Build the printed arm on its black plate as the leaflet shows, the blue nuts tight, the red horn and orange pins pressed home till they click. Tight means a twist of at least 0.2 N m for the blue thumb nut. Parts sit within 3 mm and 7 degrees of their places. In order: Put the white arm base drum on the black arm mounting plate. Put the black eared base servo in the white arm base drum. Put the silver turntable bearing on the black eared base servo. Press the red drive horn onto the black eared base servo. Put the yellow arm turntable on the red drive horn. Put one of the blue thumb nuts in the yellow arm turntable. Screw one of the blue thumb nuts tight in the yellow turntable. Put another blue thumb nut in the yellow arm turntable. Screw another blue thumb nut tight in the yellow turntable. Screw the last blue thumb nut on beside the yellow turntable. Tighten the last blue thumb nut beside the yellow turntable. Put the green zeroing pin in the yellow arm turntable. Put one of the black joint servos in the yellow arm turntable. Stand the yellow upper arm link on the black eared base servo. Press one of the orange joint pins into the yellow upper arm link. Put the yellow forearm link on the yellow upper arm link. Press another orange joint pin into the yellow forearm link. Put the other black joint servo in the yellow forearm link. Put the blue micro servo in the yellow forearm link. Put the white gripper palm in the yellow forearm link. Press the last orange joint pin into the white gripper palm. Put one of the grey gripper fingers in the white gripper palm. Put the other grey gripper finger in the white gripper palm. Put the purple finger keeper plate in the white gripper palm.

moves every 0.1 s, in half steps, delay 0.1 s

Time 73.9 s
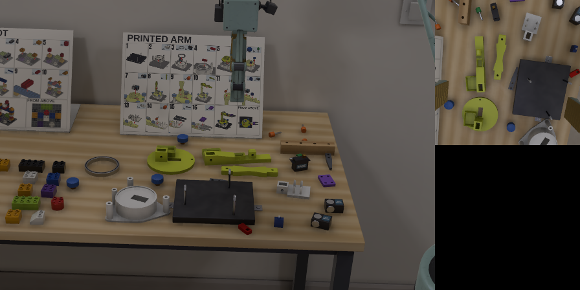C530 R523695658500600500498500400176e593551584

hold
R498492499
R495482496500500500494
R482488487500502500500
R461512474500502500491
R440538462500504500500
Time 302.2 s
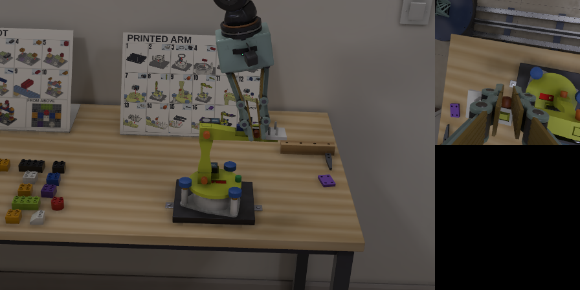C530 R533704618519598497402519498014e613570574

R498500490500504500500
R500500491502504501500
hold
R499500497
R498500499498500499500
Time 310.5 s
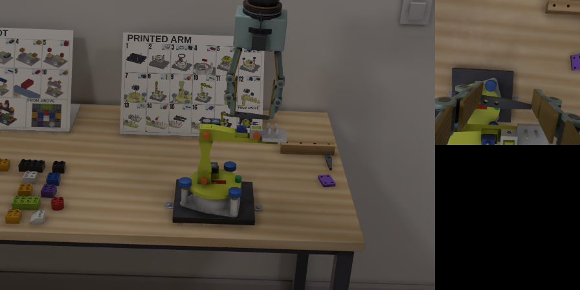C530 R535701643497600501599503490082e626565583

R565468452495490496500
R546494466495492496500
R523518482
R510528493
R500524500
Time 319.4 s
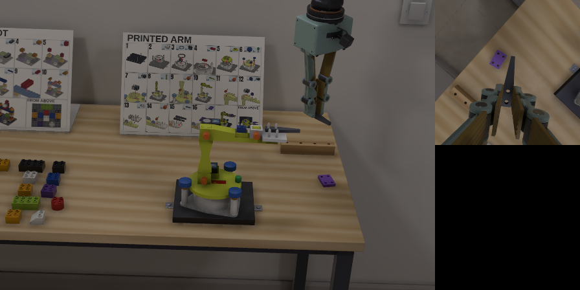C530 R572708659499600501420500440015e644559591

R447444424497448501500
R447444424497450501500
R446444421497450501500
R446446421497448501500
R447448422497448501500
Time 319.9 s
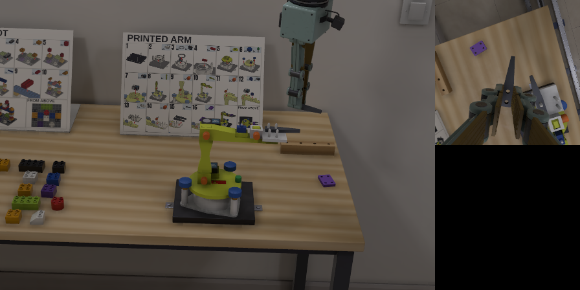C530 R557692638498600501458500409015e644554577

R448462424497450503500
R450486430497454503500
R462524448497466501500
R477556468497480501500
R489560486497490503500
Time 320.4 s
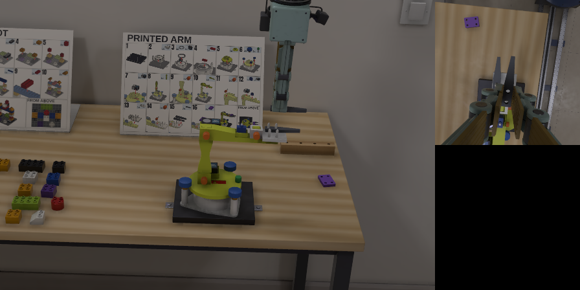C530 R546689621499600501496501400015e640553568

R497542497
R502520501
hold
hold
hold
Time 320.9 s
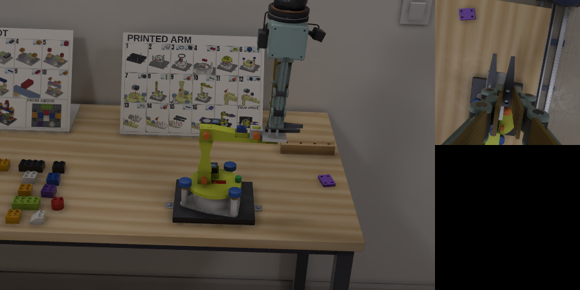C530 R545697620497600499499499400015e637555570

R499502497
R499504497503500499500
R500506500
R502508501
R502510501
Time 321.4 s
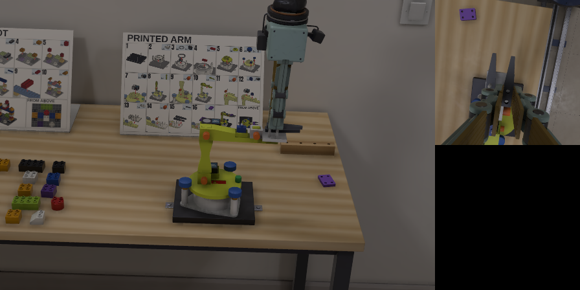C530 R545698620498600500499500400015e636555569

R500512500
R498514499
R498518499
R500522500
R499520502
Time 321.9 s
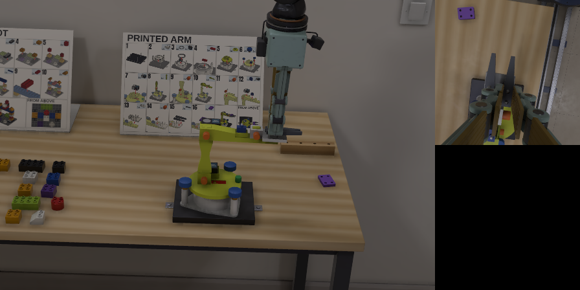C530 R545702620498600500499500400015e635556570

R500510500
R500502500
hold
hold
R500500500500500500510
R500500500500500500505
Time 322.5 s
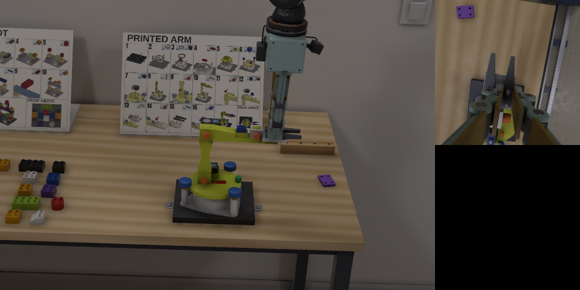C530 R545704620497600500499500400015e634556570

hold
hold
hold
hold
R500486500
R500466500
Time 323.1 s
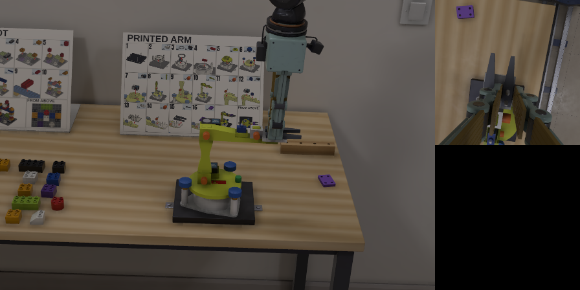C530 R545704620497600500499500400020e634556570

R502440501
R505426504500498500504
R519430517
R534446533501496498513
R552492550499492497500
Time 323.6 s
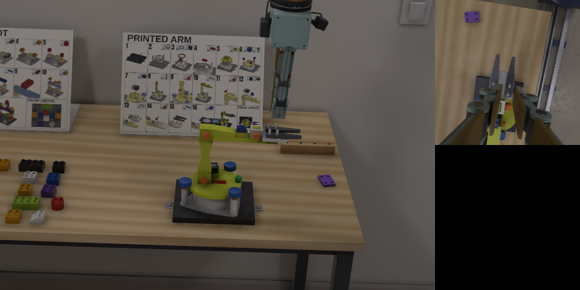C530 R546688621497600501499501400021e641552567

R569536562499490497509
R576564571499490497500
R578568570499490497509
R576570571502490496500
R576574569503490497508
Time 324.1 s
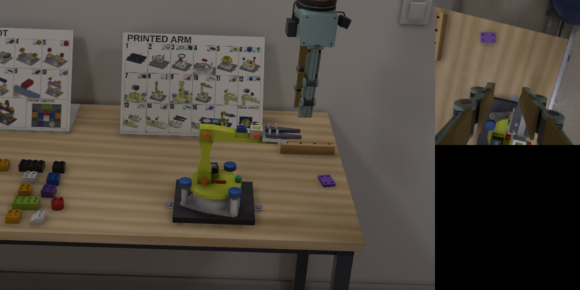C530 R564697638498600499508499400050e647552576

R572576565503490497500
R565576560503492497504
R551580547503494497500
R540584533503494497500
R525582522
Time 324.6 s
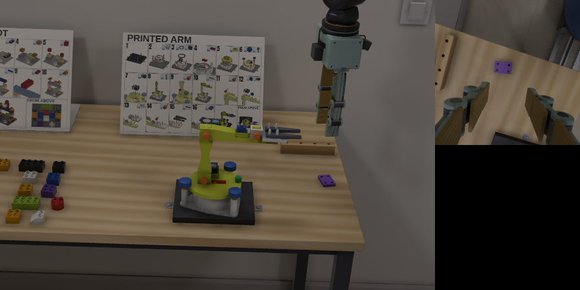C530 R583718654499600499517499401062e647557591

R514578513
R505572504
R502570501
R500568500
R499564502
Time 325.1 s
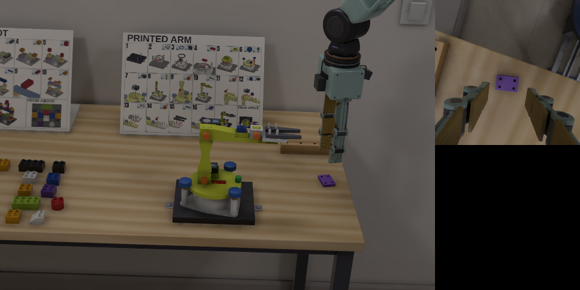C530 R587739657500600499518499402062e640566601

R500554500
R501538498
R501518498
R500504500
hold
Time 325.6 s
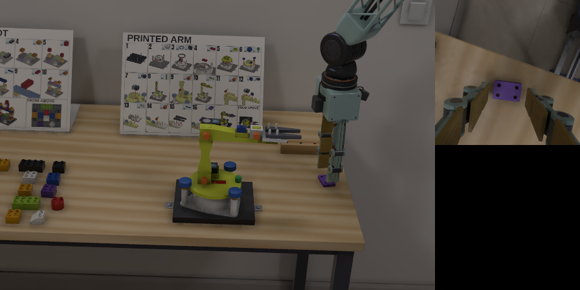C530 R587752658500600500518500402062e635572606

hold
R500510500
R500522500
R499528502
R500524500
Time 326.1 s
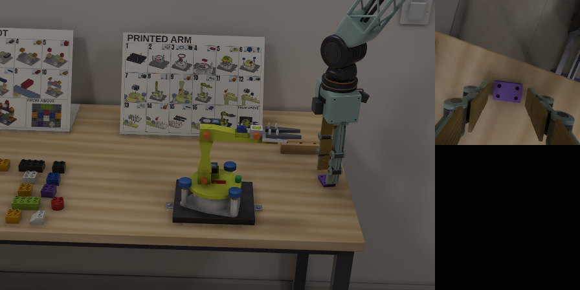C530 R587754658500600500518500402062e634573607

R500514500500498500500
hold
hold
R500498500500502500473
hold
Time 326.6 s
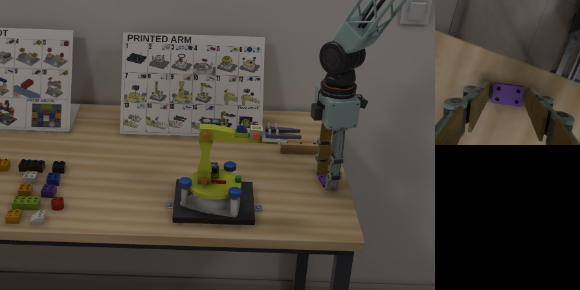C530 R587757658500600500519500402062e632575609

R500500500500500500500
hold
hold
hold
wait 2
R500484500
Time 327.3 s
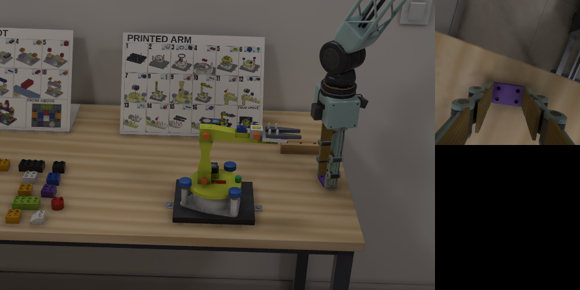C530 R587757658500600500519500402048e632575609

R500464500
R500438500
R498422499
R498410499
R495410498
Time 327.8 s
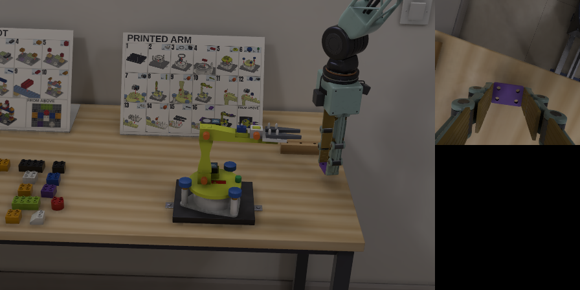C530 R587744658499600501519501402048e638568603

R487408490498502499500
R474406480498504499500
R456408465498506499500
R439412451498508499500
R427418439498510499500
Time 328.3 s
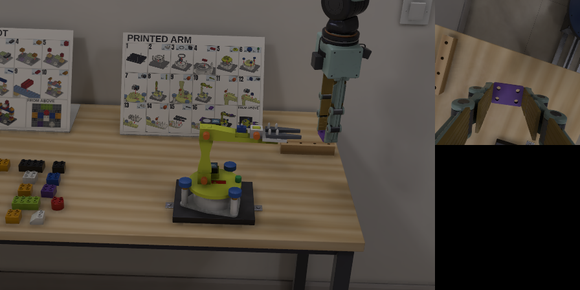C530 R581719653499600501516501401048e646558589

R418424433497510501500
R413430430497512503500
R413430430495512502500
R414432433494510504500
R421442436496510505500
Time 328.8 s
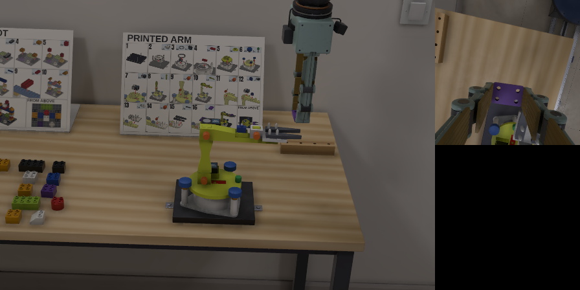C530 R559697636499600501505501400048e643554575

R438478448497510503500
R455516463497506503500
R473540481
R492538494
R500524500
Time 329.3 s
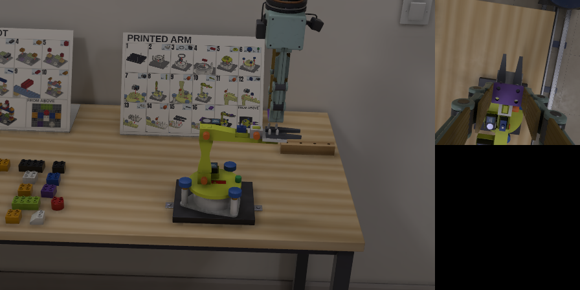C530 R544694624498600500498500400048e636555571

R500508500
hold
hold
R500502500
R500504500
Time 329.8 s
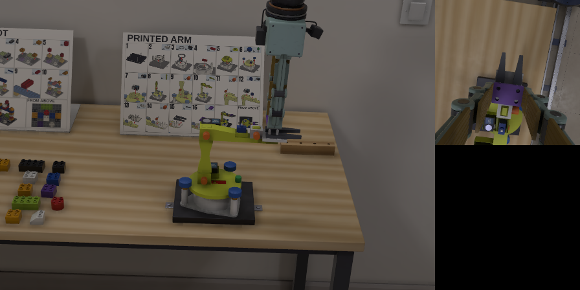C530 R544697624497600499498499400048e636556572

R500506500
R500508500
R500508500
R500510500
R501516498
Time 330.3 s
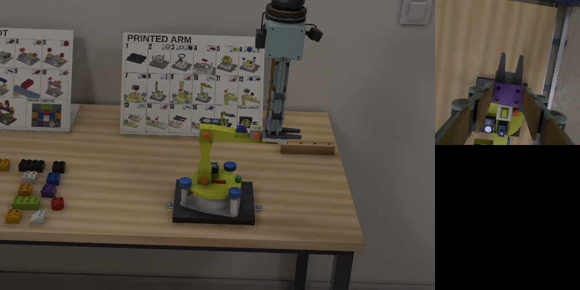C530 R544699624497600499498499400048e635556572

R500520500
R500514500
hold
hold
hold
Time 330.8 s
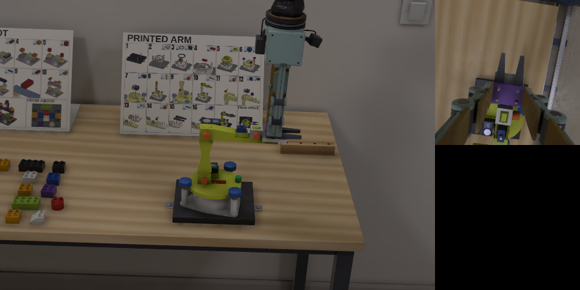C530 R544702624497600499498499400048e634557573

R500500500500500500510
R500500500500500500509
hold
hold
hold
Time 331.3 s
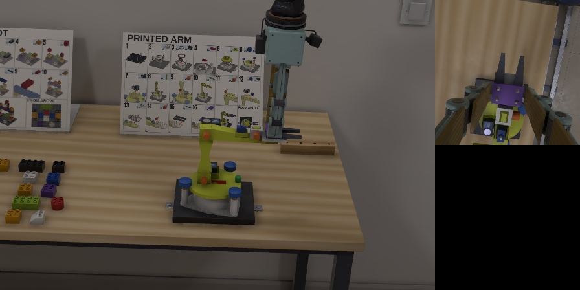C530 R544702624497600499498499400059e634557573

hold
hold
hold
R500488500
R500472500500500500506
R500450500
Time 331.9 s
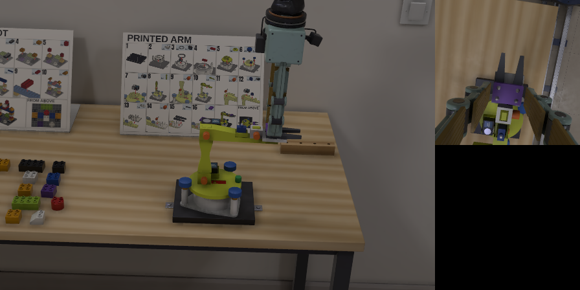C530 R544700624497600499498499400058e634557572

R500436500498500499516
R500428500
R497432501501500498505
R500446500
R500466500
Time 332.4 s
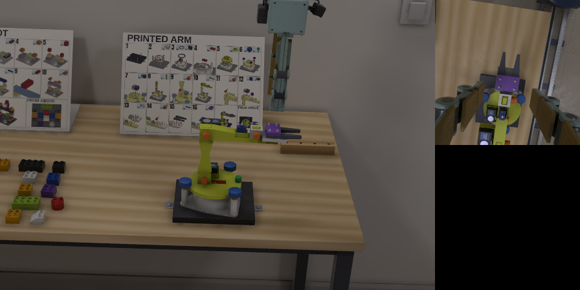C530 R544682624497600500498500400078e640553569

R500486500498500499500
hold
hold
hold
hold
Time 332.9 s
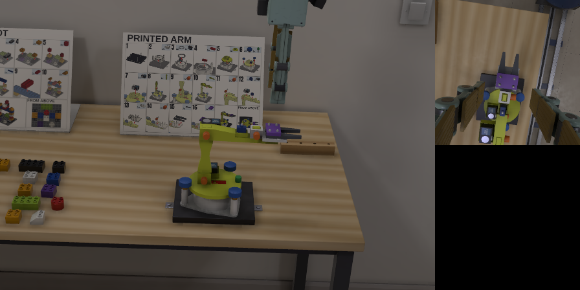C530 R544679624497600499498499400078e641552568

hold
hold
hold
hold
hold
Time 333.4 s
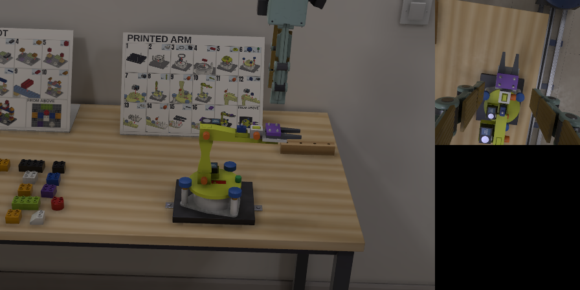C530 R544679624497600499498499400078e641552568

hold
hold
hold
hold
hold
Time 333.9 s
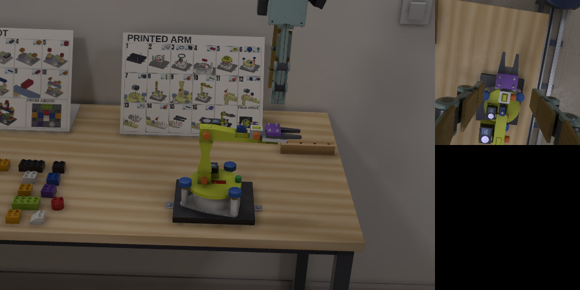C530 R544679624497600499498499400078e641552568

done
